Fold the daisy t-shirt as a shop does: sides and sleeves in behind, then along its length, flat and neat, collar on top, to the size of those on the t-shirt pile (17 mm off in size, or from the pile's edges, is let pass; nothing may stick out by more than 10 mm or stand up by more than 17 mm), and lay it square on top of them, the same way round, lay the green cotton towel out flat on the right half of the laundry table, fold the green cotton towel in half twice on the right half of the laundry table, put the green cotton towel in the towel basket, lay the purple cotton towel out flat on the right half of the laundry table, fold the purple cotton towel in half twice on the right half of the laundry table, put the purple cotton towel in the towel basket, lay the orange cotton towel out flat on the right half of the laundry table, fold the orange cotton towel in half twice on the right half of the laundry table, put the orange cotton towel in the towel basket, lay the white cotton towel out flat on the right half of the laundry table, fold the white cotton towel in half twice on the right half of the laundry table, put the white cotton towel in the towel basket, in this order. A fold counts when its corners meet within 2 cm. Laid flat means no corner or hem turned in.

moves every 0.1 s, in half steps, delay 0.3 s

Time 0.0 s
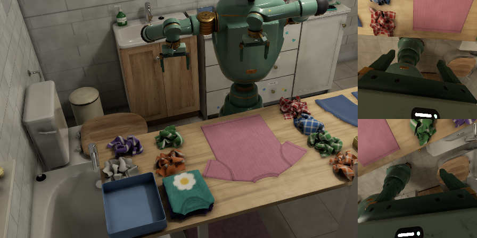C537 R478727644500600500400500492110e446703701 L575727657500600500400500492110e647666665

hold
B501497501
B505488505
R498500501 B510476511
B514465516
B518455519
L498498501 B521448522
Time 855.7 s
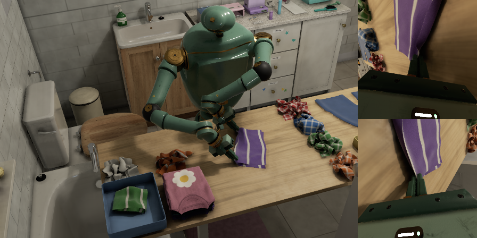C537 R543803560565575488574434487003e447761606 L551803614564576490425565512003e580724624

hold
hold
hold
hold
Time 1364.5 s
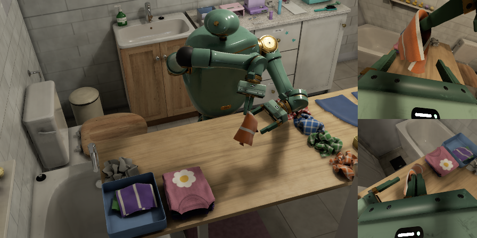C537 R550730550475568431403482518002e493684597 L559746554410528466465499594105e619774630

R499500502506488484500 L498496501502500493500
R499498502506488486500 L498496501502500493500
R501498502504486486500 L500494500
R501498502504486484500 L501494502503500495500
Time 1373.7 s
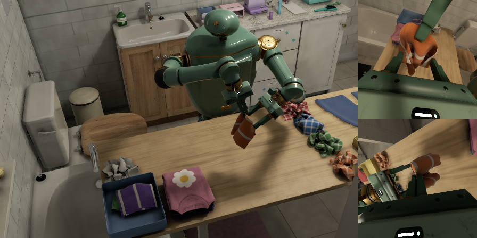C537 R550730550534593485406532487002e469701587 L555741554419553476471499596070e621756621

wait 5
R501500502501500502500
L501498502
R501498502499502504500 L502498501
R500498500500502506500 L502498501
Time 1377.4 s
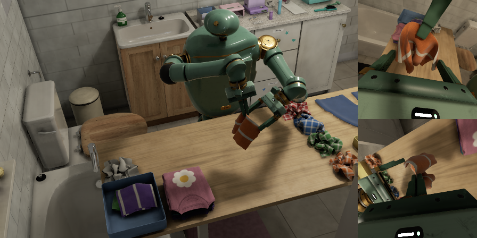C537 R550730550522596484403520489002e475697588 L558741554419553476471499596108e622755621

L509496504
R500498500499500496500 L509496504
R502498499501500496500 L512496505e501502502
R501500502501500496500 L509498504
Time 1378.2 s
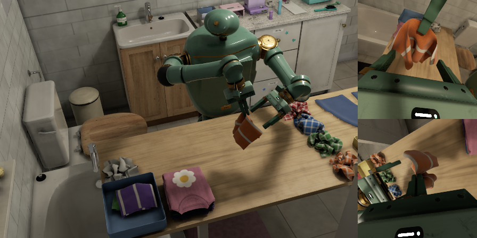C537 R550730550528595485404527488002e472699588 L563740555419553476471499596108e625755622

hold
hold
hold
hold
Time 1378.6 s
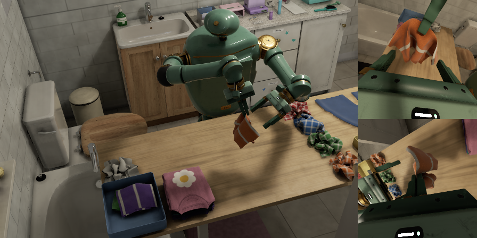C537 R550730550528595485404527488002e472699588 L563739555419553476471499596108e625755622

hold
hold
hold
hold
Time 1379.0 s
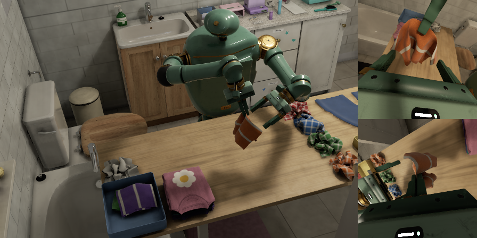C537 R550730550528595485404527488002e472699588 L563739555419553476471499596108e625755622

hold
hold
hold
hold
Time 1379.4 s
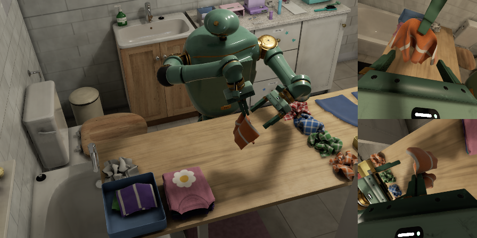C537 R550730550528595485404527488002e472699588 L563739555419553476471499596108e625755622

hold
hold
hold
hold
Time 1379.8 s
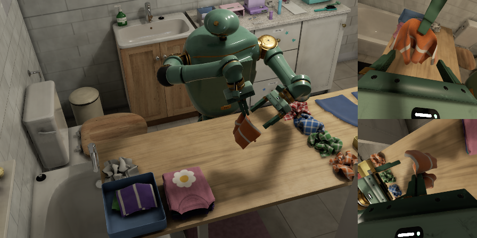C537 R550730550528595485404527488002e472699588 L563739555419553476471499596108e625755622

hold
hold
hold
hold
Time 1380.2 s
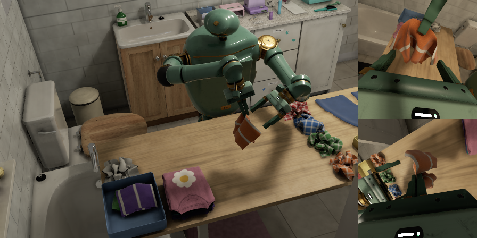C537 R550730550528595485404527488002e472699588 L563739555419553476471499596108e625755622

hold
hold
hold
hold
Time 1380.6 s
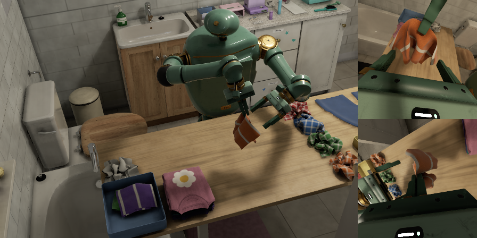C537 R550730550528595485404527488002e472699588 L563739555419553476471499596108e625755622

hold
hold
hold
hold
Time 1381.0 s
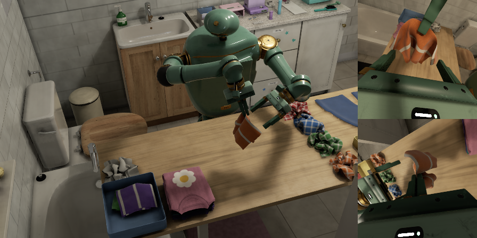C537 R550730550528595485404527488002e472699588 L563739555419553476471499596108e625755622

hold
hold
hold
hold
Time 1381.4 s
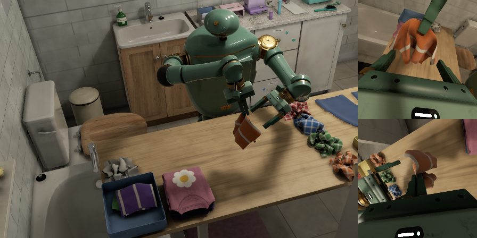C537 R550730550528595485404527488002e472699588 L563739555419553476471499596108e625755622

hold
hold
hold
hold
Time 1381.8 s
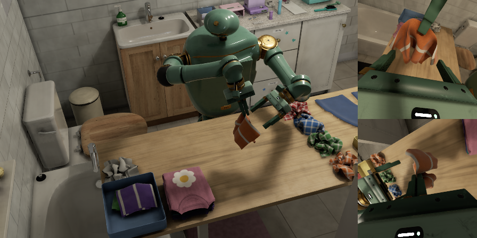C537 R550730550528595485404527488002e472699588 L563739555419553476471499596108e625755622

R499498502499500504500
R499498502498500509500
R501498502498502509500
R501498502498502509500
R500498500499502511500
R500498500499502511500
R499498502499502511500
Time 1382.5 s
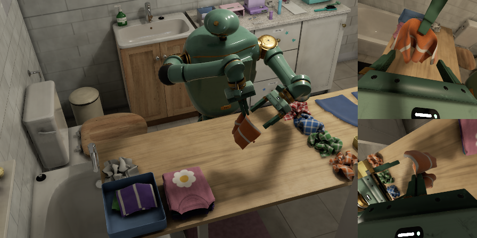C537 R550730550524596484403522488002e474698588 L563739555419553476471499596108e625755622

R499498502498502509500
R501500502498502509500
R501500502499502511500
R501500502499502511500
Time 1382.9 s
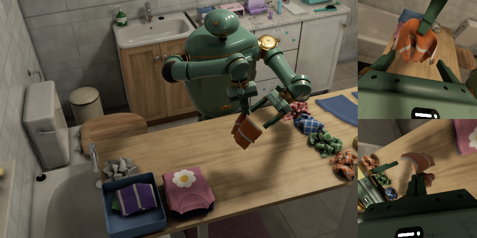C537 R550730550516597483402515489002e478696589 L563739555419553476471499596108e625755622

R501498502499502511500
R500498500498502509500
R500498500500502506500
R501500502499500504500
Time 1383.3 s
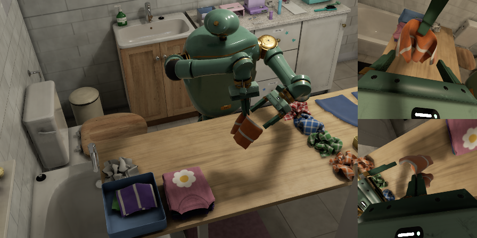C537 R550730550509598482401507491002e482694590 L563739555419553476471499596108e625755622

hold
R499498502501500502500
hold
hold
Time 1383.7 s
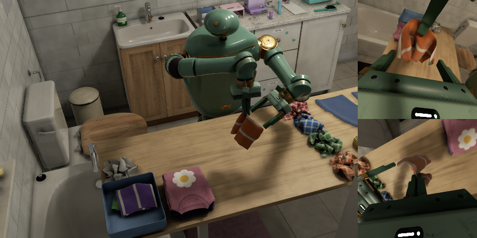C537 R550730550504598482400502492002e485693590 L563739555419553476471499596108e625755622

hold
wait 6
R500500500501500502500
R500500500501500504500
R501498502502502506500
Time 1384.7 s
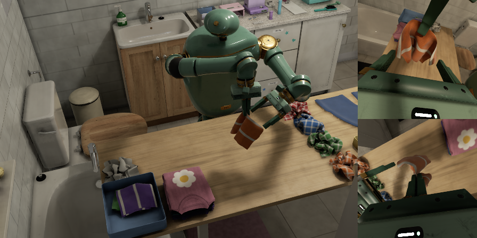C537 R550730550503598482400502492002e485693590 L563739555419553476471499596108e625755622

R499498502502502508500
R499498502503502510500
R501498502503502510500
R500498500503502510500
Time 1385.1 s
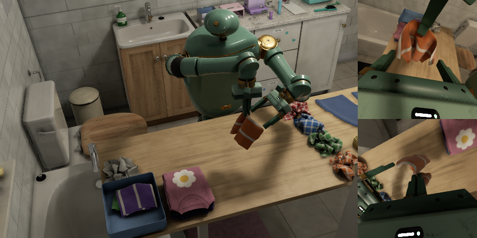C537 R550730550500599483400498493002e487692591 L563739555419553476471499596108e625755622

R501498502502500508500
R499498502502500508500
R499498502502502508500
R499500502502502508500
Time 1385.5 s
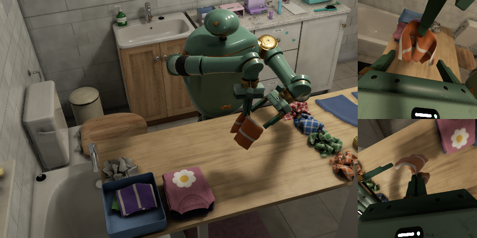C537 R550730550493599486401492494002e492691592 L563739555419553476471499596108e625755622

R499500502502500506500
hold
hold
hold
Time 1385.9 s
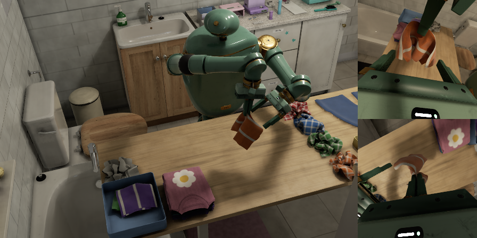C537 R550730550487598487401487494002e496691593 L563739555419553476471499596108e625755622

hold
hold
hold
hold
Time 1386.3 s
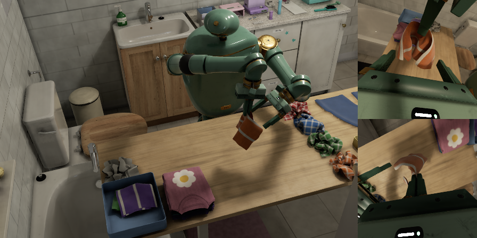C537 R550730550487598488401486494002e496691593 L563739555419553476471499596108e625755622

hold
hold
hold
hold
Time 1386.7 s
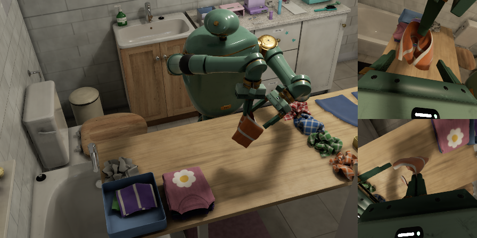C537 R550730550487598488401486494002e496691593 L563739555419553476471499596108e625755622

hold
hold
hold
hold
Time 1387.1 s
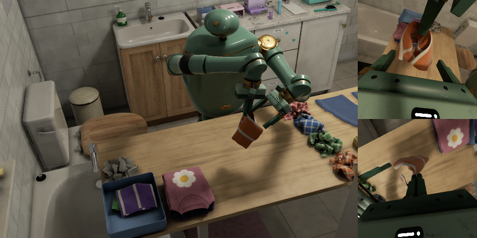C537 R550730550487598488401486494002e496691593 L563739555419553476471499596108e625755622

hold
hold
hold
hold
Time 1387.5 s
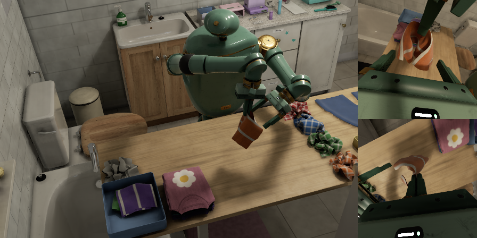C537 R550730550487598488401486494002e496691593 L563739555419553476471499596108e625755622

hold
hold
hold
hold
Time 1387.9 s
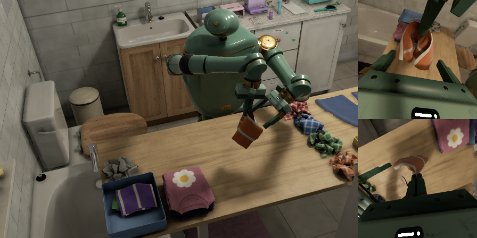C537 R550730550487598488401486494002e496691593 L563739555419553476471499596108e625755622

hold
hold
hold
hold
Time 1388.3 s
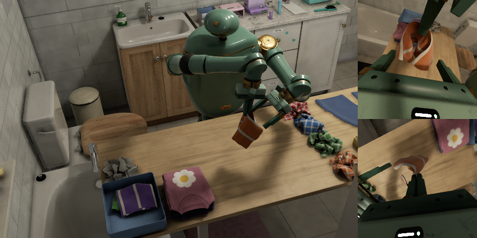C537 R550730550487598488401486494002e496691593 L563739555419553476471499596108e625755622

hold
hold
hold
hold
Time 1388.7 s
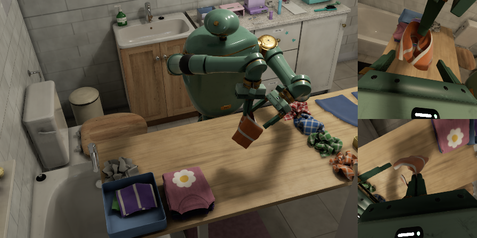C537 R550730550487598488401486494002e496691593 L563739555419553476471499596108e625755622

hold
R499498502499500498500
R499498502499500496500
R498498501500500494500
R501498502500498492500
R501498502500498492500
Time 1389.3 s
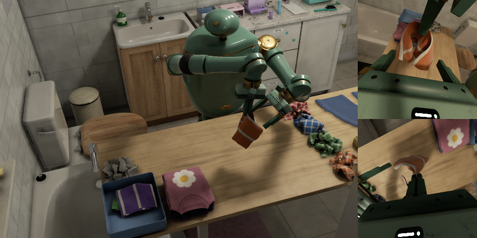C537 R550730551487598488401487494002e496691593 L563739555419553476471499596108e625755622

R501498502500500492500
R501498502500500492500
R500498500500498492500
hold
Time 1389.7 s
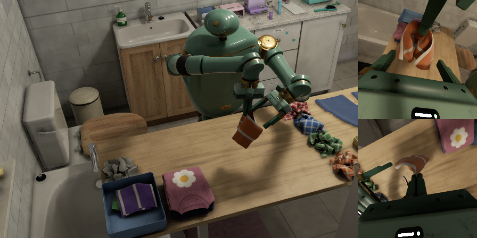C537 R550730551493599487401492493002e492691592 L563739555419553476471499596108e625755622

R500498500499500496500
R501498502
hold
hold
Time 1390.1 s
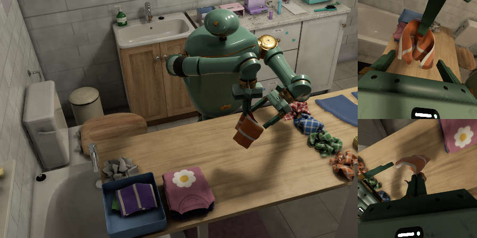C537 R550730550498599487400497492002e489692591 L563739555419553476471499596108e625755622

hold
hold
hold
hold
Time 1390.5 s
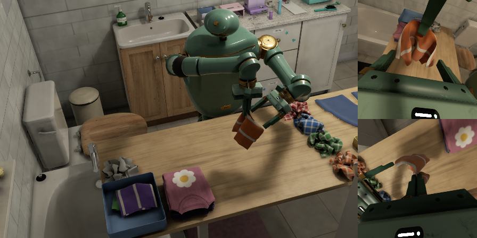C537 R550730550499599487400498493002e489692591 L563739555419553476471499596108e625755622

hold
hold
hold
hold
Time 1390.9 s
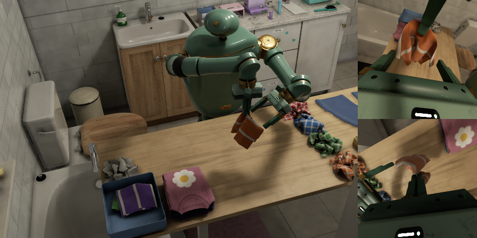C537 R550730550499599487400498493002e489692591 L563739555419553476471499596108e625755622

hold
hold
hold
hold
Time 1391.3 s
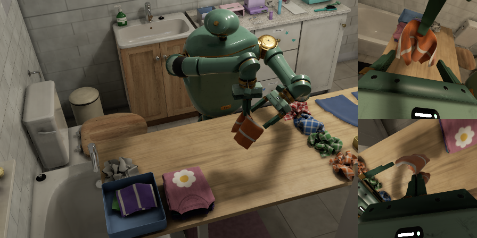C537 R550730550499599487400498493002e489692591 L563739555419553476471499596108e625755622

hold
hold
hold
hold
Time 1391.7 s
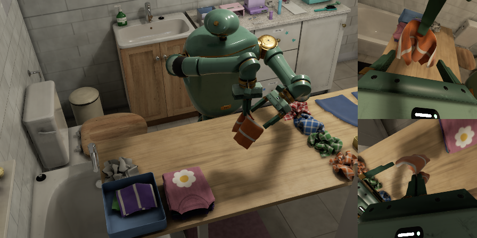C537 R550730550499599487400498493002e489692591 L563739555419553476471499596108e625755622

hold
R498498501499500502500
R500500500499500504500
R501500502498500507500
R501500502498502507500
R501498502497502505500
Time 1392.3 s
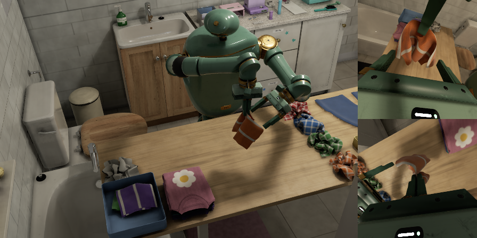C537 R550729550498599486400497493002e489692591 L563739555419553476471499596108e625755622

R501498502499500504500
R501498502499500502500
hold
hold
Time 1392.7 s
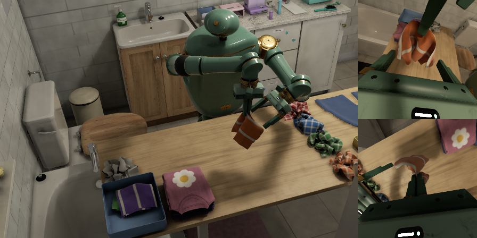C537 R550730550494599485400493494002e491691592 L563739555419553476471499596108e625755622

hold
hold
hold
hold
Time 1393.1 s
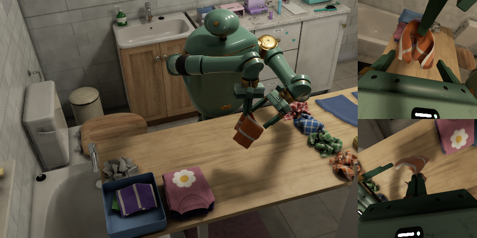C537 R550730550493599484401492494002e492691592 L563739555419553476471499596108e625755622

hold
hold
hold
hold
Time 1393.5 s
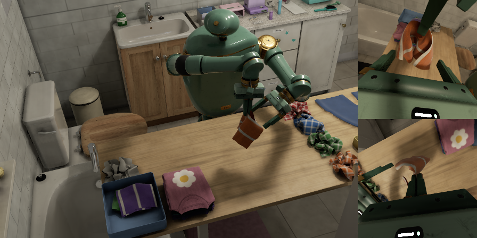C537 R550730550493599485401492494002e492691592 L563739555419553476471499596108e625755622

hold
hold
hold
hold
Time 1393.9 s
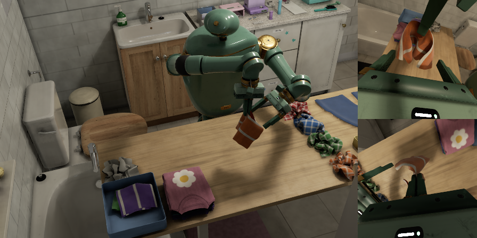C537 R550730550493599485401492494002e492691592 L563739555419553476471499596108e625755622

hold
hold
R499498502501498502500
R499498502501494502500 L501498502
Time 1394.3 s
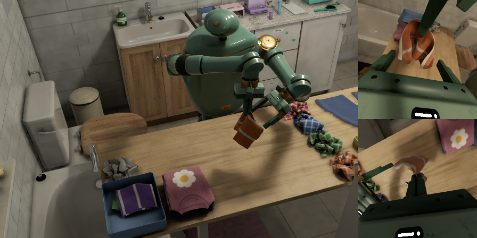C537 R550730550493599485401492494002e492691592 L563739555419553476471499596108e625755622

R499498502500492500500 L501498504
R498500501500490500500
R500500500502490499500 L499498504
R500498500502488499500 L497498503499500502500
R500498500500488500500 L497500503
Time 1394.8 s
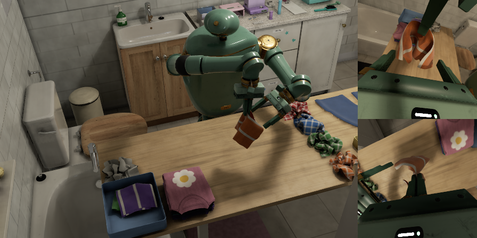C537 R550730550493599485401491490002e492691592 L563739555419553476471499596108e625755622

R499500502501490502500
R499500502501490502500 L499500504
R499498502502488499500
R498498501502488499500 L501500504501500502500
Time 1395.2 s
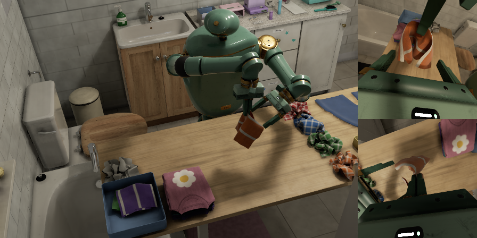C537 R550730550494599485402491482002e491692591 L563739555418552476471499596108e625756623

R500500500500490500500
R502500501500490500500 L499500502
R501498502502488499500 L497500503498500501500
R499498502502488499500
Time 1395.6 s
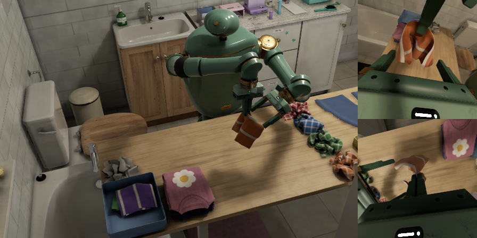C537 R550730550495599486404491473002e491693591 L563740556418552476471499596108e625757623

R499498502500490500500 L499500502
R499498502501490502500 L501500502501500502500
R499498502501490502500 L499500502
R501498502500494500500 L494502502
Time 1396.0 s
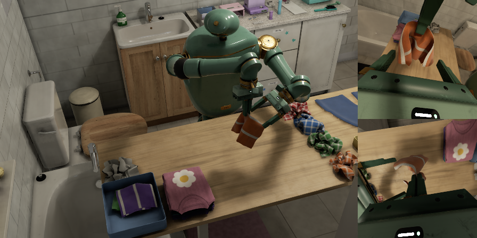C537 R550730550496599486406492466002e490694590 L562740556418551475471500596108e625757623

L489504499
L489506499
L489506499
L487506499
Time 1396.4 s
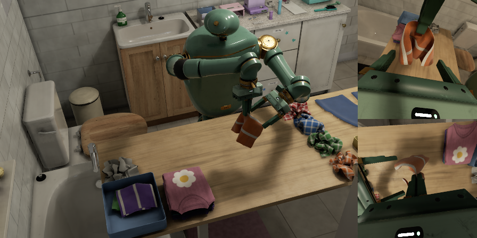C537 R550730550497599486409491460002e490694590 L562740556417550476471499596108e625758623

L485506498
L485506498
L489504497
L493504498
